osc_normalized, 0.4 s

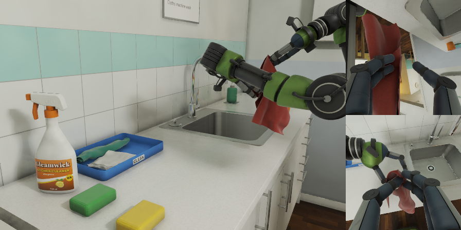R 569 -79 342, 78 -9 -62, -9 -100 3, 0, tips 0 -8 146, 12 5 148, -12 4 147. L 631 -75 236, -49 -64 -59, 66 -71 22, 35, tips 0 27 146, 12 -25 146, -12 -26 147. Base. Camera 331 908 381, 53 -81 -24, -84 -55 1

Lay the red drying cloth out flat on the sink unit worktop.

[0.000, 0.000, 0.000, 0.000, 0.000, 0.000, 1.00, 0.000, 0.000, 0.000, 0.000, 0.000, 0.000, 0.000, 0.000, 0.000, 0.000, 0.000, 0.000, 0.000, 0.000, 0.000, 0.61, 0.000, -0.036, -0.006, 0.000, 0.021, -0.003, 0.000, 0.026, -0.003, 0.000, 0.000, 0.000]
